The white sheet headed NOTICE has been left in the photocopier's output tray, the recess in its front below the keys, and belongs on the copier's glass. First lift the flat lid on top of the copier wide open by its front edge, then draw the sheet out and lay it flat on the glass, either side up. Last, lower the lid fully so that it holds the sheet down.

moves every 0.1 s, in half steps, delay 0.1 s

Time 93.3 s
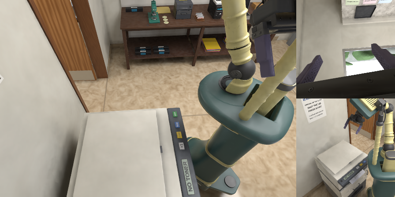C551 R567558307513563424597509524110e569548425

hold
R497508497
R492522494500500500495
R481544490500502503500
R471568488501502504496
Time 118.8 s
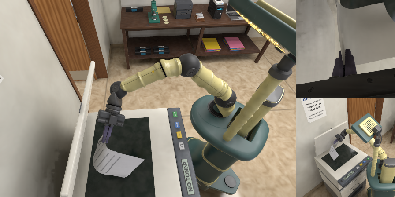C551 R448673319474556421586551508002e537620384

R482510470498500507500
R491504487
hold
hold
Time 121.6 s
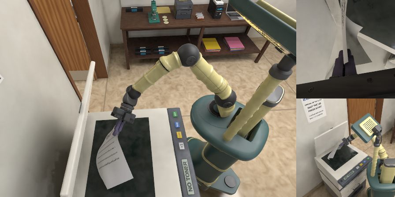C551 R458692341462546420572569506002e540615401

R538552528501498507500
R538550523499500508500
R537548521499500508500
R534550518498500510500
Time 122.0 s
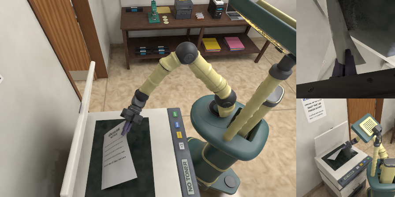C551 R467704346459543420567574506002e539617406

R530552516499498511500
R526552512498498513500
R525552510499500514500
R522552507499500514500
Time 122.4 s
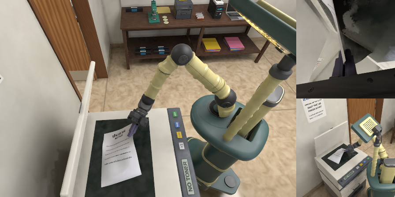C551 R472714349456538419560580505002e534623409

R518548506499500514500
R512538505499500511500
R510528505501502507500
hold
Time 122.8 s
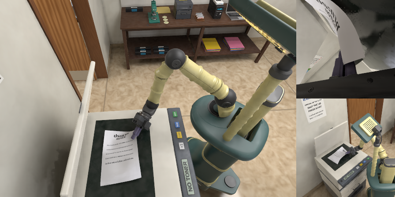C551 R475723350453534419553584505002e528629410

R503504500501500502500
hold
hold
hold
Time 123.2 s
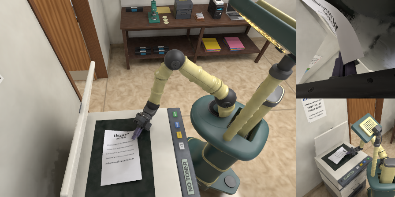C551 R475723350453534419553585505002e528630410

hold
hold
hold
hold
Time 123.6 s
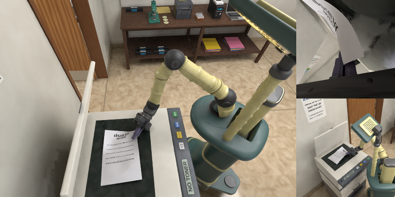C551 R475723350453534419553585505002e528630410

hold
R499502498500500497528
R500504497500502497500
R506504498502502496500
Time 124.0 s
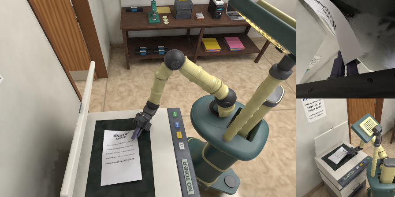C551 R475724350453535419554584505030e528630410

R514502498502502493500
R518500500501502492500
R524498500501500492500
R535494504502500490500
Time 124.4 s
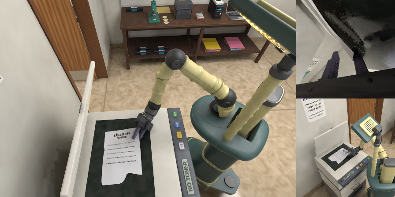C551 R479724350454539420559581505030e530628409

R546488505501500489500
R556474504501500486500
R558458503501500483495
R543426497502502485500
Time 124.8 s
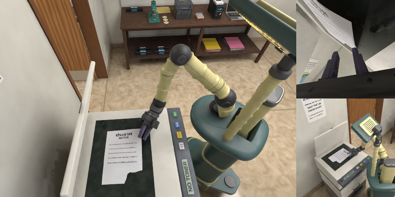C551 R490719351458544421567574506026e538619409

R519398491501504489494
R497378487502506493500
R481372487503508497496
R471368482503508503500
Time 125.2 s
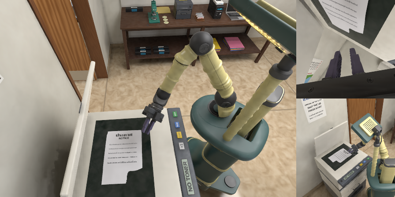C551 R491694349457548423571570504016e560602406

R467372481502506506496
R462374477502506509500
R456374477504506510497
R451374477503506513500
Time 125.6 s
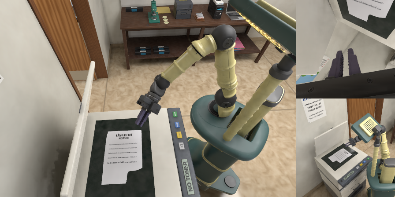C551 R483667344451547427567574503008e575595402

R445376479503506516500
R438380477504506517500
R432386477504506520492
R427392474503504521500
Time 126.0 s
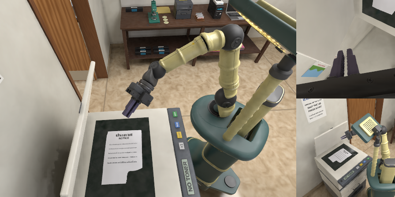C551 R470641339442543431557582503000e577594399

R418396473501504523500
R406406471501504526500
R397420470502504527500
R397438473501504526500
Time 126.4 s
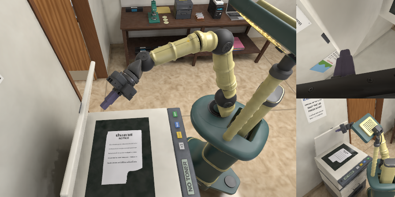C551 R450621333434533433541591504000e564599396

R407454475498504525500
R432468482497502521500
R458482489498502513500
R482490494498502507500
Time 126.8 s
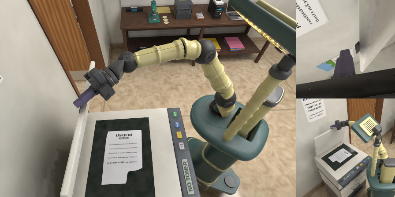C551 R435613329429523434529596502000e552607392

hold
hold
R500500503500500500500
hold
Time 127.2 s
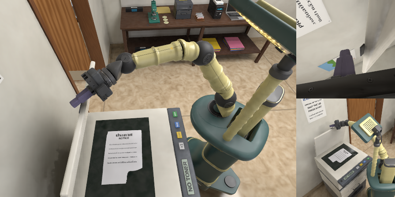C551 R434613329428522434527596502000e551607392

R500500500
R502502499
R507512499500498497500
R516520500
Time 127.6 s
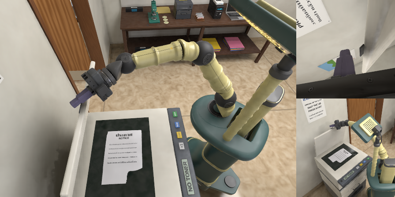C551 R435614328429522434528596502000e552607392

R527530500499498496500
R541536501499496493500
R555536505498496491500
R566544506501496489500
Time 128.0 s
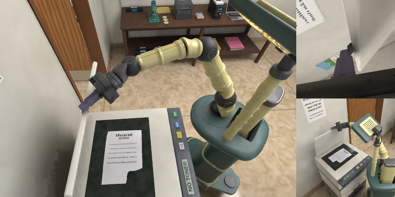C551 R443620329431524432532595501000e558603396

R580554507501496483500
R590566509501496480500
R593576509503496479500
R587584509503496476500
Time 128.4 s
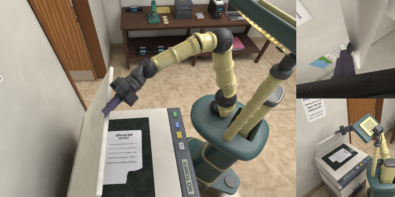C551 R463631331436532430542591503000e572596399

R583590507503496476500
R582590506502494477500
R582590509502494477500
R577590510500496476500
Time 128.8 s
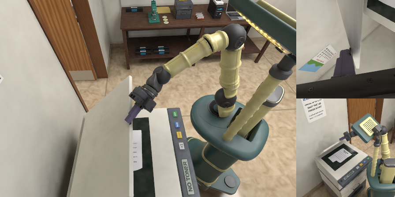C551 R481649332444542429556583505000e581593399

R572596509500500476500
R565600507503502476500
R559604507507502478500
R555606508509504477500
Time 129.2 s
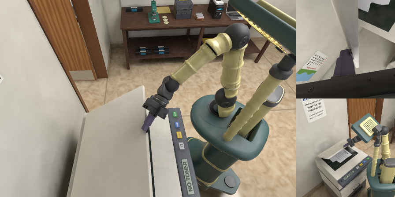C551 R495670334451552430569572506000e582593399

R551608506510506475500
R546612505512506474500
R538614504510504472500
R530614503509502474500
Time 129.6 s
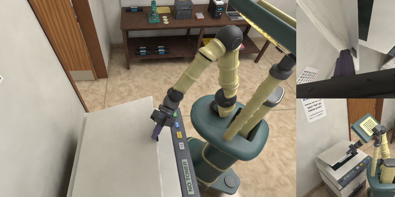C551 R505694336460566436582557507000e572596399

R523608502507502475500
R517598501507502478500
R513582499507502483500
R506570500504502489500
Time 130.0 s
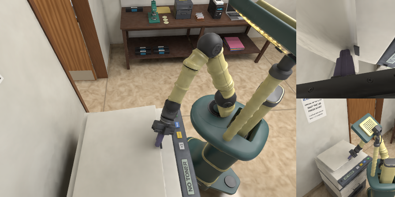C551 R508715336470574440590543509000e556604396

R503552500502502493500
R501540502503500495500
R501526502502500496500
R501516502
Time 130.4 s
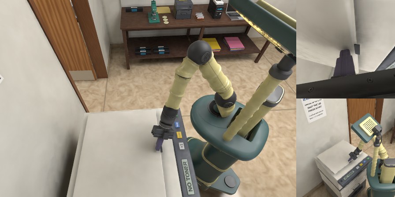C551 R509725336473577442592539509000e549609394

R501508502
R501506502502500499500
hold
hold
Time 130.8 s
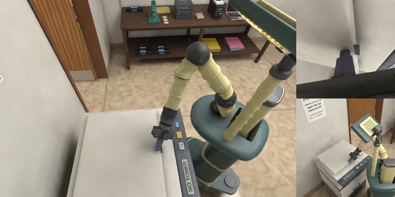C551 R509725336473576441592539509000e548609393

R503498500500500500514
R502490499498500501523
R506474498498498504500
R516460497495498507539
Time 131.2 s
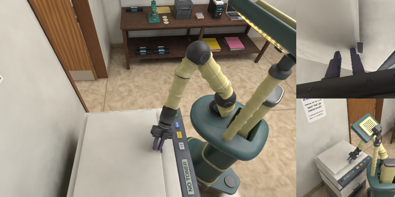C551 R509721336471575440591541508033e550607394

R508428493491498514500
R506408495486496517540
R510400494486496520535
R515402495487498519528
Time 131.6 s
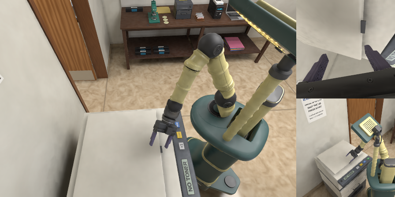C551 R511705335465566434585552506095e565599397

R512424495489498515500
R506450495492498509500
R502476496
R500492497498500501500
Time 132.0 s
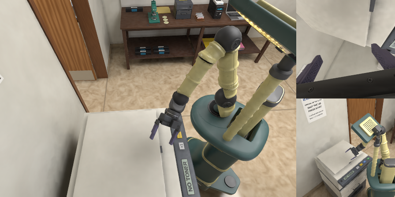C551 R512693334460559430581559504110e576594398

hold
hold
hold
hold
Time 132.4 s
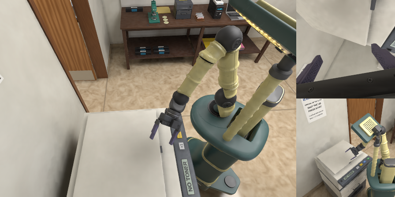C551 R512693334460559430581559504110e576594398

hold
hold
hold
hold
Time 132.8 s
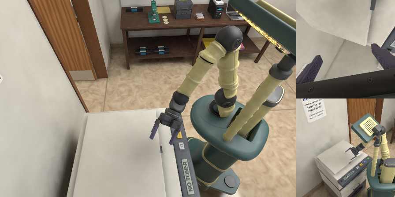C551 R512693334460559430581559504110e576594398

hold
hold
hold
hold
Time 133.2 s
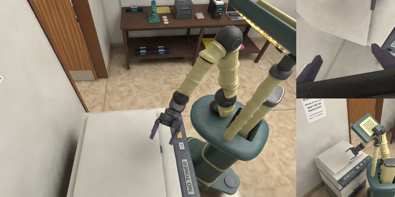C551 R512693334460559430581559504110e576594398

done
